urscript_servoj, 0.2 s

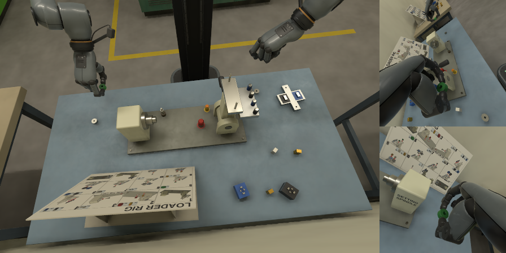R joints -22 84 15 118 -120 57 -139, 463 -377 213, 0 0 -100, 98 -22 1, 8, tips 17 29 107, 25 61 109, 6 45 63, -14 43 56. L joints 13 68 -10 131 93 -74 -29, 444 193 252, 0 0 -100, -24 97 0, 8, tips 17 -29 107, 25 -61 109, 6 -45 63, -13 -42 57. Torso joints 684. Base. Camera 881 -76 752, -40 -1 -92, 10 99 -5
servoj([-0.3887, 1.4638, 0.2692, 2.0679, -2.0966, 0.9911, -2.4339]) # right
rq_move(234) # right
set_thumb([0.017, 0.029, 0.107]) # right
set_index([0.025, 0.061, 0.109]) # right
set_middle([0.006, 0.045, 0.063]) # right
set_ring([-0.014, 0.043, 0.056]) # right
servoj([0.2251, 1.1832, -0.1700, 2.2939, 1.6283, -1.2859, -0.5046]) # left
rq_move(235) # left
set_thumb([0.017, -0.029, 0.107]) # left
set_index([0.025, -0.061, 0.109]) # left
set_middle([0.006, -0.045, 0.063]) # left
set_ring([-0.013, -0.042, 0.057]) # left
set_torso([0.684])
set_base([0.000, 0.000, 0.0000])

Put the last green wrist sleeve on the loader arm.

servoj([-0.3317, 1.5116, 0.2768, 2.0903, -2.0112, 1.0222, -2.4752]) # right
rq_move(255) # right
set_thumb([0.018, 0.031, 0.106]) # right
set_index([0.025, 0.056, 0.107]) # right
set_ring([-0.013, 0.043, 0.056]) # right
servoj([0.3526, 1.1767, -0.1803, 2.2522, 1.6600, -1.3365, -0.4124]) # left
rq_move(255) # left
set_thumb([0.018, -0.031, 0.106]) # left
set_index([0.025, -0.057, 0.107]) # left
set_ring([-0.013, -0.041, 0.058]) # left
set_base([0.000, 0.000, 0.0004])
